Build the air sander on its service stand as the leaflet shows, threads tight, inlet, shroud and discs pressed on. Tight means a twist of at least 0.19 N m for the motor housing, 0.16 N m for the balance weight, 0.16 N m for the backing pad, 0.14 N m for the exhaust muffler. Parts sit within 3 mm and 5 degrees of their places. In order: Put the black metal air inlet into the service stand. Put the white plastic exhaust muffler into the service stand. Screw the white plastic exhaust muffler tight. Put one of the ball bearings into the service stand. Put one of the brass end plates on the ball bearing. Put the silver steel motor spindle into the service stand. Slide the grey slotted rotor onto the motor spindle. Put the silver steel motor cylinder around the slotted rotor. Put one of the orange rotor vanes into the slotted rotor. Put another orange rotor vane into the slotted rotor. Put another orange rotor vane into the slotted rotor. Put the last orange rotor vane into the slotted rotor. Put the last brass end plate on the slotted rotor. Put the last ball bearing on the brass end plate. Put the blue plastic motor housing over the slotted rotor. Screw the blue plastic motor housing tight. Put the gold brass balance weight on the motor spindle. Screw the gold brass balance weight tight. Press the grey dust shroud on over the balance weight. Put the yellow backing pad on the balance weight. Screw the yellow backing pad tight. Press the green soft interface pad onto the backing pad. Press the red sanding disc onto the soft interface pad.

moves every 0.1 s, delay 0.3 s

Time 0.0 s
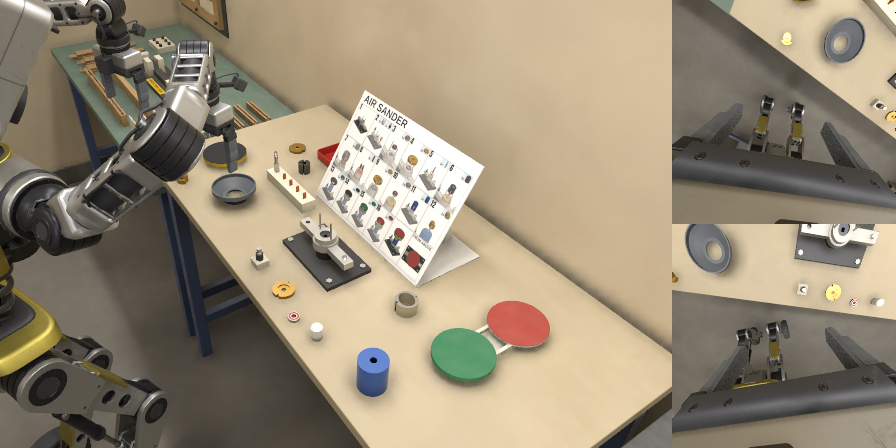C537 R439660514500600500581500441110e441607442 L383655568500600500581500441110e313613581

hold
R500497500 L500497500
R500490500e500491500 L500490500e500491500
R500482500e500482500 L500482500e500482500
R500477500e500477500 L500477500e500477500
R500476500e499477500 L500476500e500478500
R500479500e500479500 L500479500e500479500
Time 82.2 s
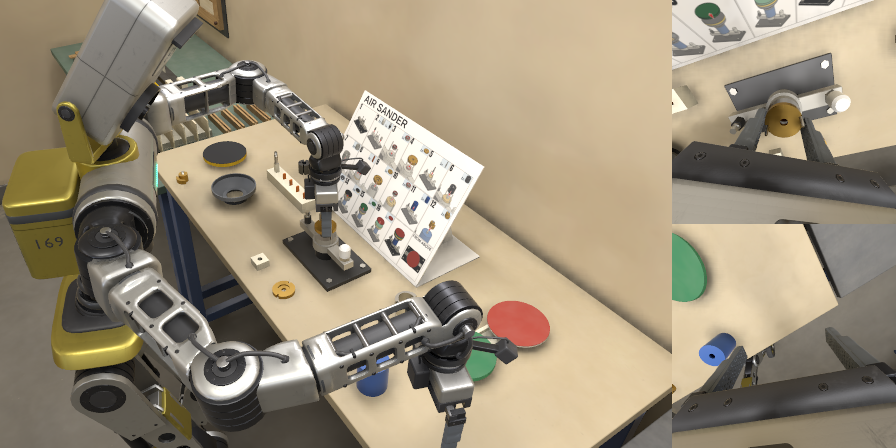C537 R539691387500600500522500403110e471645365 L497707519500600500507500400049e452645575

hold
L500500500500500500515
hold
hold
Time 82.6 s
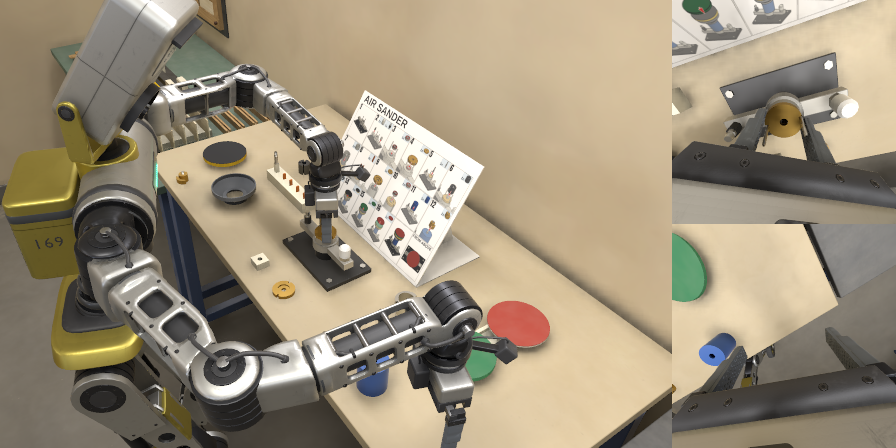C537 R539691387500600500522500403110e471645365 L497710519500600500507500400049e452647575

hold
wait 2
L500490500
L500479500
L500471500501501500500
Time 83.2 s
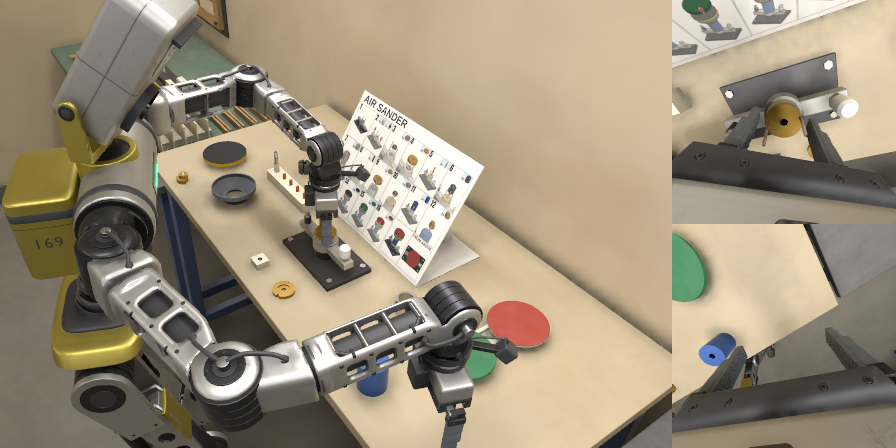C537 R539691387500600500522500403110e471645365 L497710519500600500507499400064e452647575

L499470502501503500500
L495476511500509500500
L490486523500515500500
L485494537500516500500
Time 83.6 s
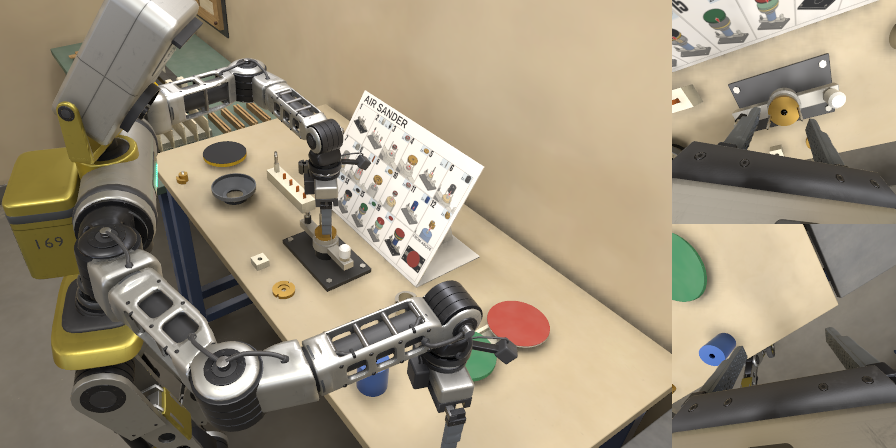C537 R539691387500600500522500403110e471645365 L497701519501600500506500400064e452644575

L480498546500515500500e464497531
L478500551500515501500
L477501551500516501500
L477502551500517501500
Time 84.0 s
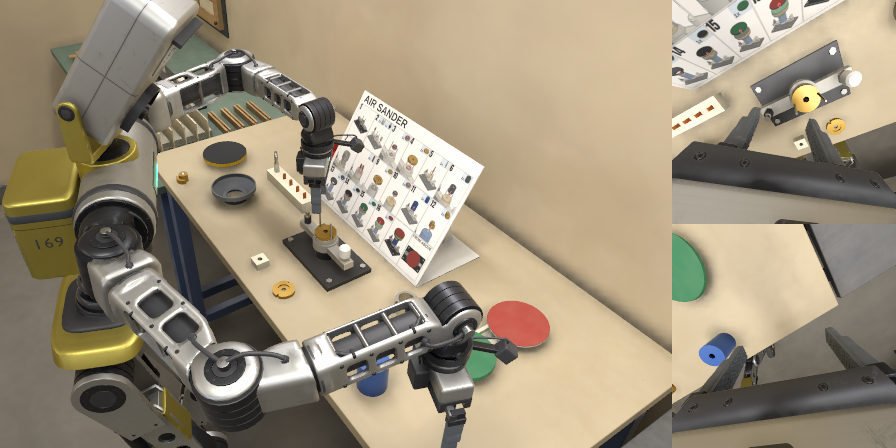C537 R539691387500600500522500403110e471645365 L492695531501600500486500401064e445641582

L478503551500518500500
L478503551500518500500
L478503551501518500500
L478502552501518500500e458498508
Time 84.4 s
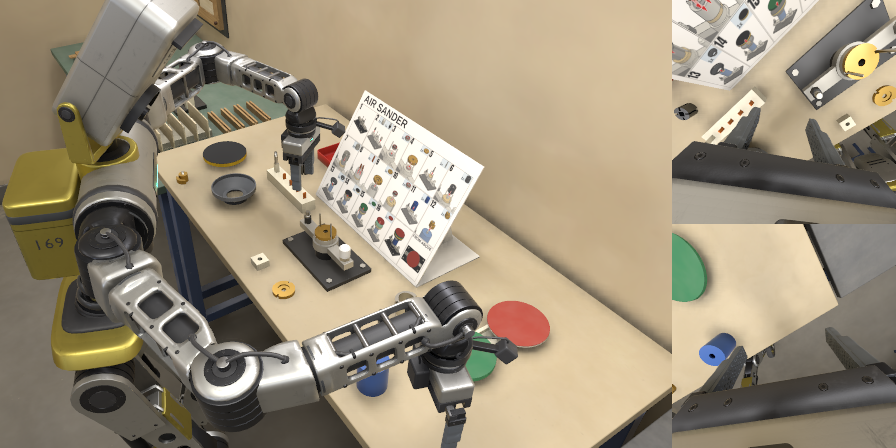C537 R539690387500600500522500403110e471645365 L482696553500600500462500407064e426642595

L478502552501517500500
L478503551500515500500
L478505550500514501500
L481508544501515501500
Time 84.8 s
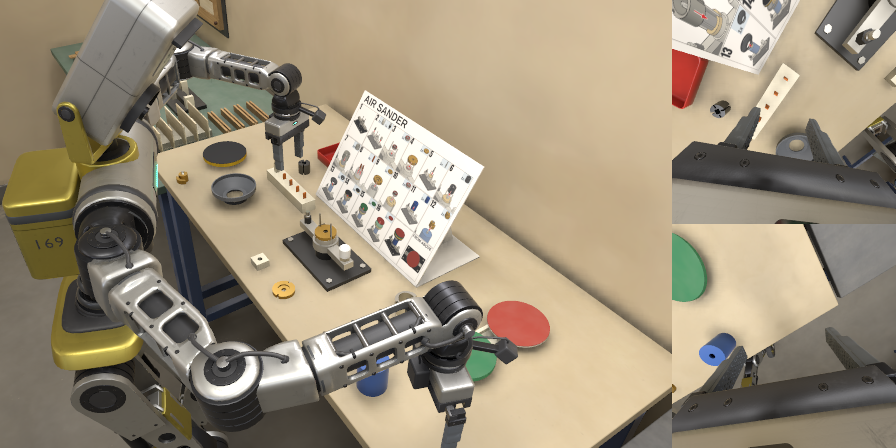C537 R539690387500600500522500403110e471645365 L471697578501600500437500422064e402642601

L485509534501516500500
L491508520500513500500
L496506509500509500500
L499504503
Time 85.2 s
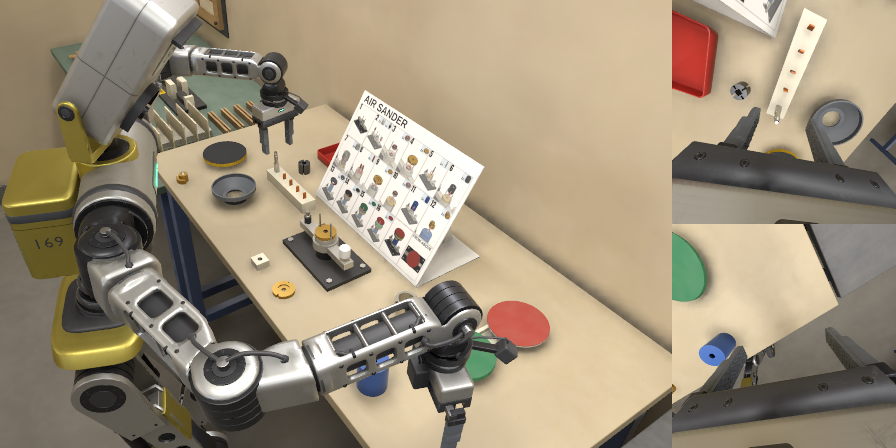C537 R539691387500600500522500403110e471645365 L463700595500600500423500436064e393643601

hold
hold
hold
hold
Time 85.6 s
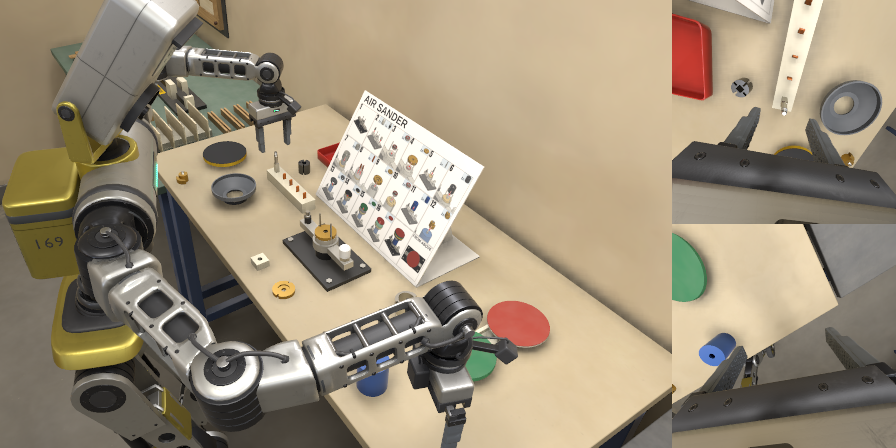C537 R539691387500600500522500403110e471645365 L462702599500600500417500445064e389644601

hold
L500500499500501500500
hold
L500500500
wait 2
L501510499500499500471
L502520499
L502526499
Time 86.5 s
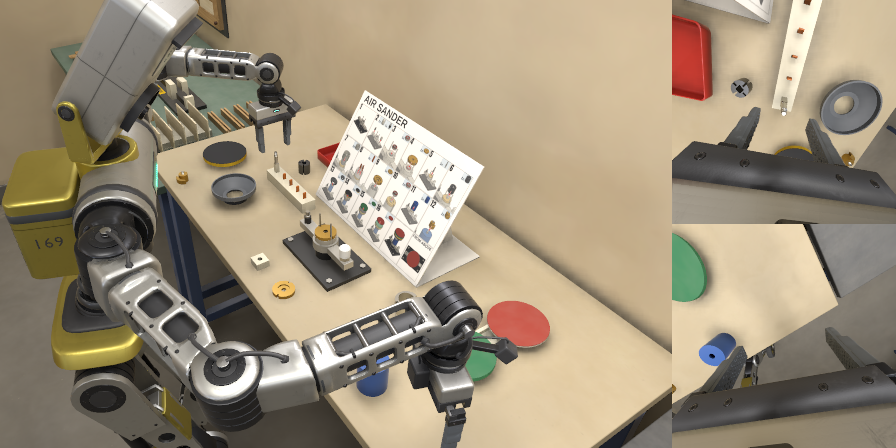C537 R539691387500600500522500403110e471645365 L462702599500600500416500445064e389644601

L501527500
L500525500
L500520500
L500511500
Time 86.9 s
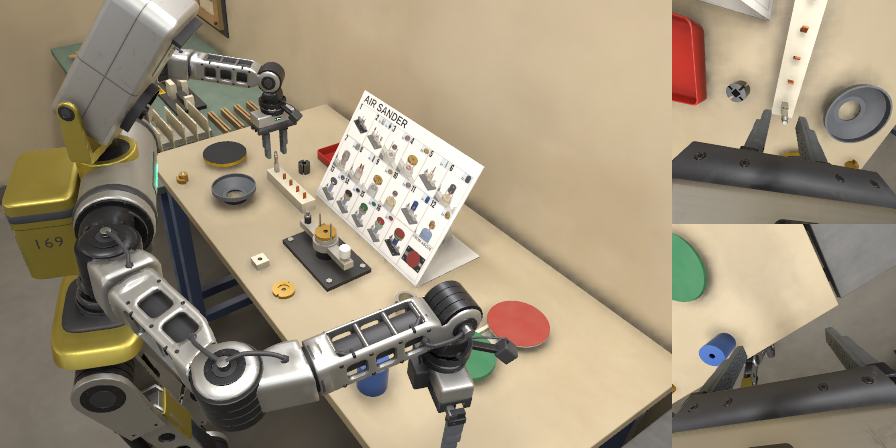C537 R539691387500600500522500403110e471645365 L462709598500600500417500445035e391644601

hold
hold
hold
L500500500500500500465
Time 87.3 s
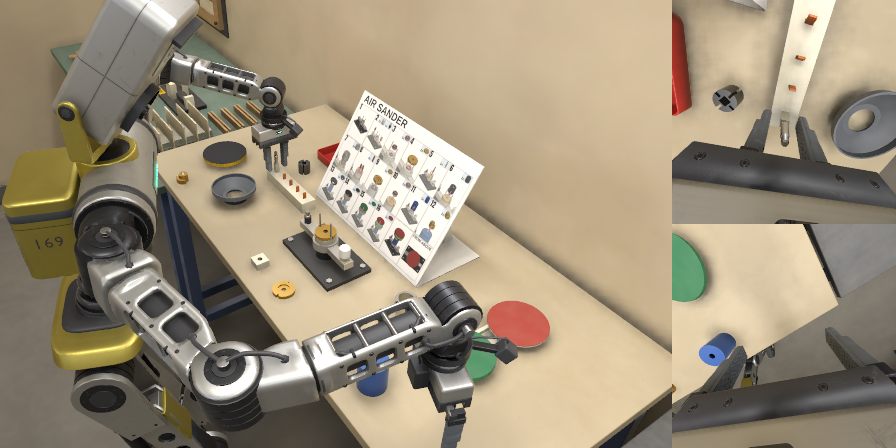C537 R539691387500600500522500403110e471645365 L462717598500600500417500445035e392646601

hold
hold
hold
hold
hold
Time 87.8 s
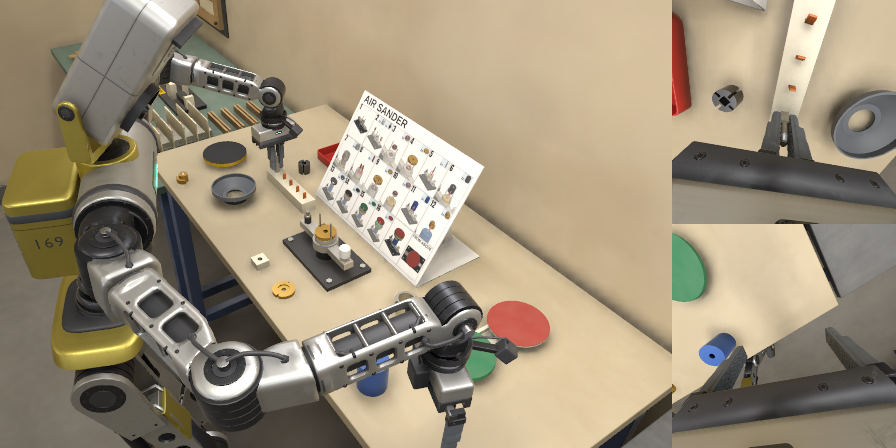C537 R539691387500600500522500403110e471645365 L462717598500600500417500445010e392646601

L500490500
L501479499
L504472492
L507471484
L513473470
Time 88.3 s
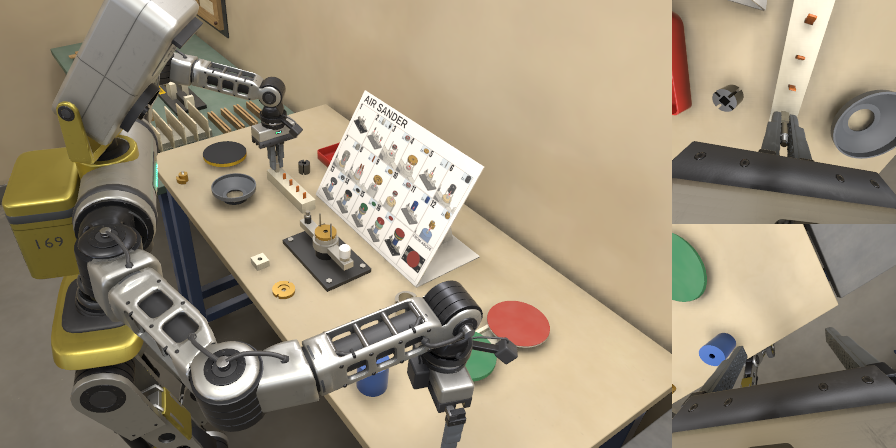C537 R539691387500600500522500403110e471645365 L462716598500600500417500445010e392646601

L517477459e524495501
L520480454e530495500
L520482453e534495496
Re500500499 L520483452e537494495
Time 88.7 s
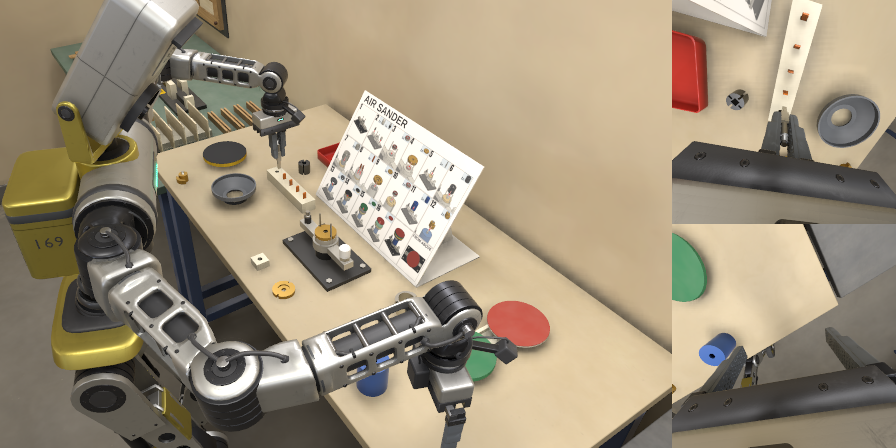C537 R539690387500600500522500403110e471644365 L466703589500600500417500445010e397644601

L521483451
L521483452
L520483452
L520483452
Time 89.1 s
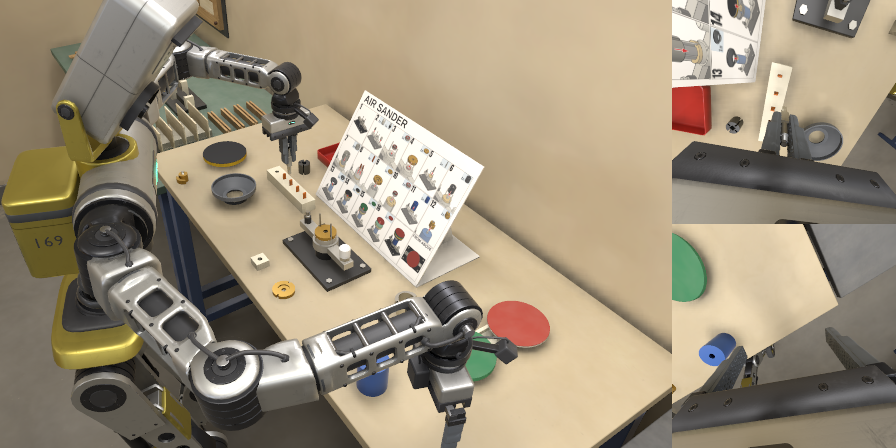C537 R539691387500600500522500403110e471644365 L474696571500600500417500445010e408642600

L521483452e541489480
L521483452e541488476
L520486452e539488473
L520494452
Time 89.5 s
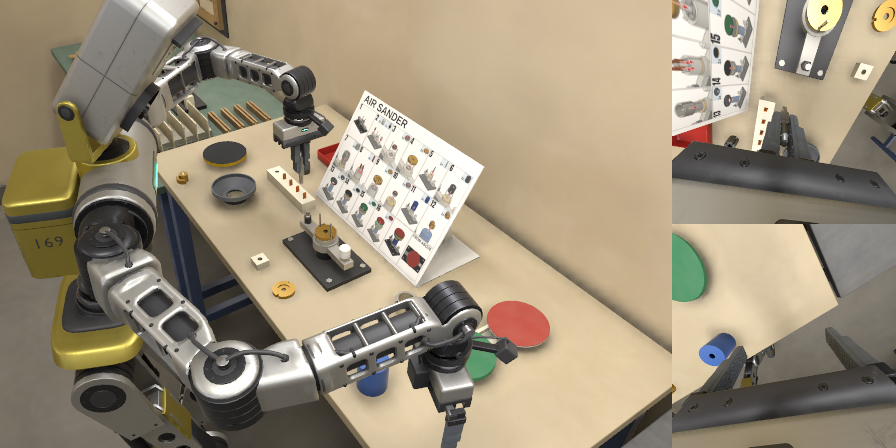C537 R539690387500600500522500403110e471644365 L483689550500600500417500445010e426639595

L519505455
L515519466
L509530478
L505528489
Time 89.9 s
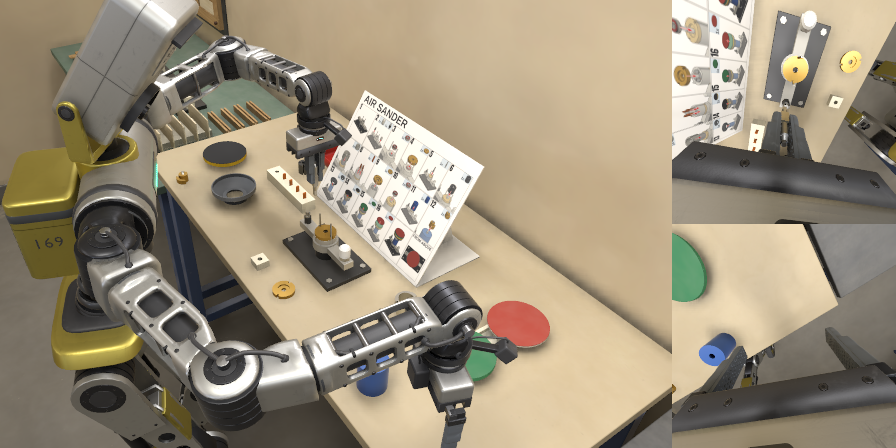C537 R539691387500600500522500403110e471644365 L493684527500600500417500445010e447635579

L502521496
L500511500
hold
L500500500500501500500
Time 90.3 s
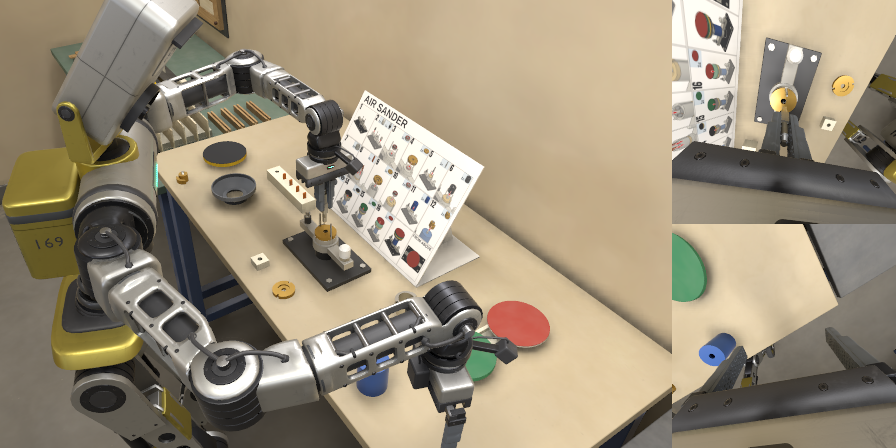C537 R539691387500600500522500403110e471644365 L496694519500600500417500445010e452640575

hold
hold
hold
hold
